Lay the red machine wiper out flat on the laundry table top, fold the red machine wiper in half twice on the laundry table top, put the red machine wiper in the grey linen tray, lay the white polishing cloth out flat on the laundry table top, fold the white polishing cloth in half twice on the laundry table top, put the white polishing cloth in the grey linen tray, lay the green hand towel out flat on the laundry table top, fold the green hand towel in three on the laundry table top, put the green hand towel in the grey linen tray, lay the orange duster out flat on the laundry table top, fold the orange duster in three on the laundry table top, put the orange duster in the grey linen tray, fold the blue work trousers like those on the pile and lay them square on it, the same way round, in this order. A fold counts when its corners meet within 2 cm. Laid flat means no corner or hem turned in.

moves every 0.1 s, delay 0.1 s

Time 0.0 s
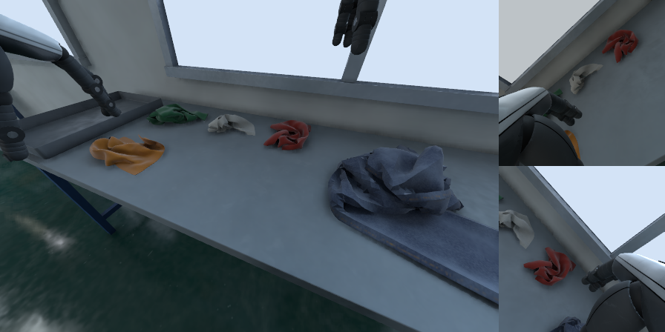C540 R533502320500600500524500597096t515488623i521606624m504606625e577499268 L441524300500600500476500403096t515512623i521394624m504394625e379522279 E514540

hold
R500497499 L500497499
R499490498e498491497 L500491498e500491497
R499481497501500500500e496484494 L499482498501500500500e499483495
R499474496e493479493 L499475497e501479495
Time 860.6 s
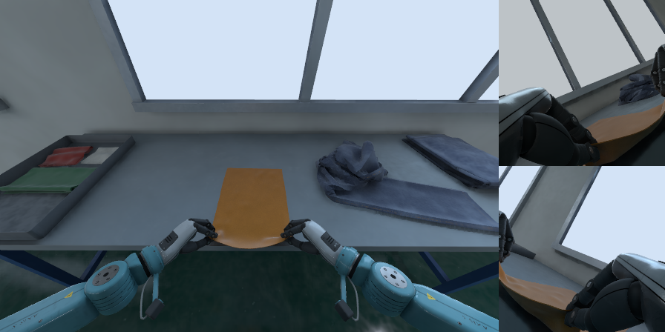C540 R526612309439570538468435569000t517541625i522550626m507548626e622584234 L473612309561570538468565431000t517461625i522452625m507451626e378584234 E500540

R504491512482496497500e510460539 L498491512481504504500e490461542
R504490511482496497500e506464533 L498490511482504503500
R503489512481496497500e502465531 L500490511482504502500
R502489513482498498500e499470527 L500490513483502502500
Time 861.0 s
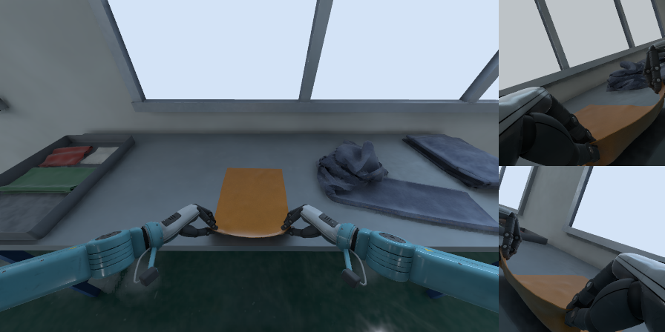C540 R527608313442580513461459582000t517541625i522550626m507548626e627564254 L473608313559580512460541418000t517460625i522451625m507451626e374564254 E500540

R501490513484500499500e497477522 L501490513484500502500
R500492513484502499500e495481520 L502491512484498502500
R500492514484502499500 L502491513484497502500
R501492514485502498500 L501493514485498502500
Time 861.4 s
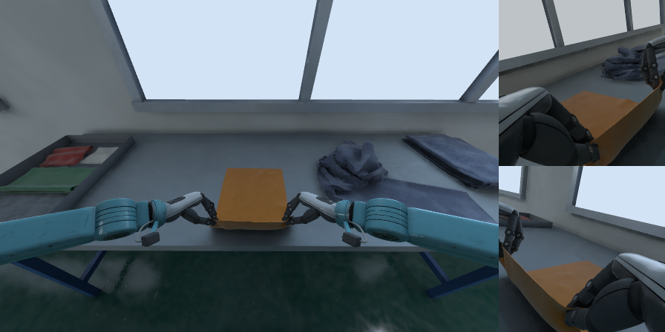C540 R528605318443582496460477589000t517541625i522551626m507548626e625557261 L473605317557582495460523411000t517460625i522451625m507451626e375556262 E500540

R501493513485503498500 L501494514485498502500
R501494514485504500500 L501495515485496501500
R501496515486506501500 L501496516486494500500
R501498516486507501500 L501497516486492499500
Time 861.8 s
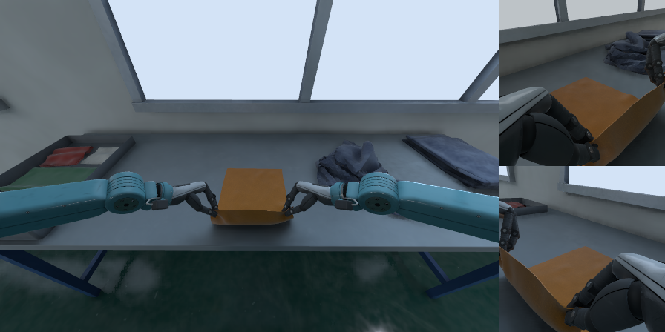C540 R528602324444580478465500594000t518541625i522551626m507549627e621552269 L474603324556580478464499407000t517461625i522452625m507451626e380549272 E500540

R501499516486508500500 L501497515486492499500
R501499516487508500500 L501498515487492499500
R501498516487508501500 L501498516487492499500
R502500516487509501500 L500500516487492499500
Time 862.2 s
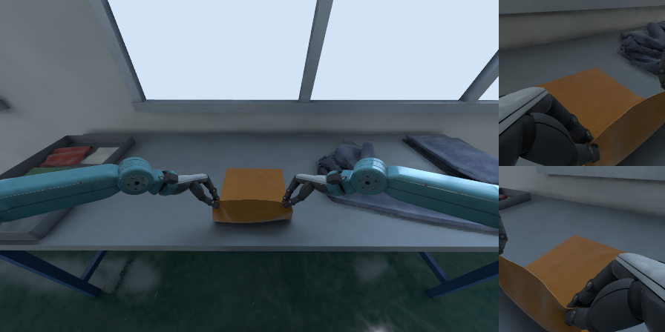C540 R529601330440574470475519595000t518542625i522551626m507549627e618552274 L474601330560574469475481405000t517461625i522452625m508451626e384549277 E500540

R502503516488510501500 L500503516488491499500
R502504516489510501500e492498510 L500505516489490499500
R502505515489510502500e492498510 L500505516489490499500
R502505515489510502500 L499505516489490499500
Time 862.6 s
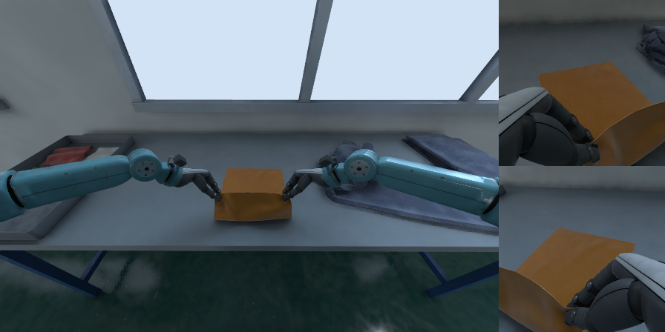C540 R529602336434567466488535593000t518542625i522551626m507549627e614551279 L475602336566567465487465407000t517461625i522452625m508451626e388549281 E500540

R501505515489510501500 L499505515489490499500
R501506514490509501500 L500507514490490498500
R501509513491509502500 L500509513491490498500
R501511512491510503500 L501510512491491498500
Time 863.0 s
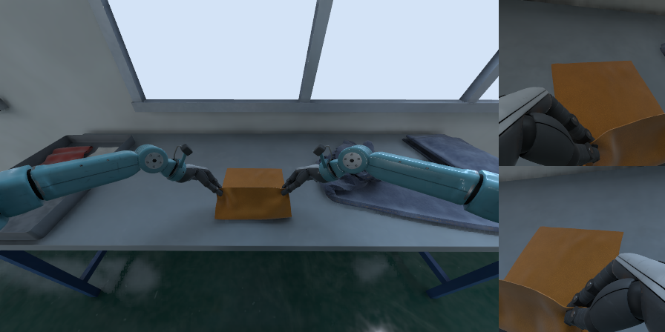C540 R529603342429561465498548588000t518542625i522551626m507548627e611551281 L475604342571561465497452412000t517461625i522452625m508451626e391550283 E500540

R501511512491510502500 L501510512492491498500
R502511512492509502500 L500511512492491498500
R502511512492509502500 L499511513492490498500
R502510511492508502500 L500510512492491498500
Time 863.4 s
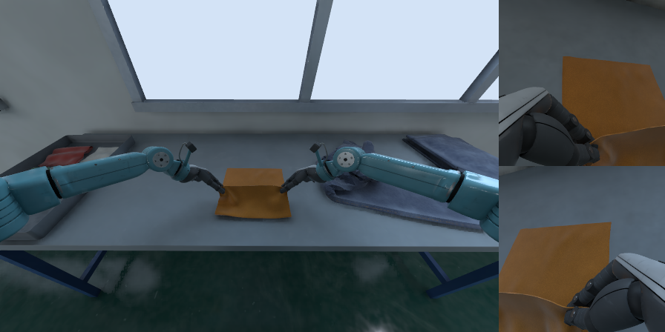C540 R530608347422554468507559580000t518542625i522551626m507548626e607554284 L475608347578554467507441419000t517461625i522452625m508451626e395553286 E500540

R501509509493507502500 L500510510493493498500
R501510508493506502500 L500511509493494498500
R501511509493506502500 L500511509493495498500
R500510508494505502500 L501510508494495498500
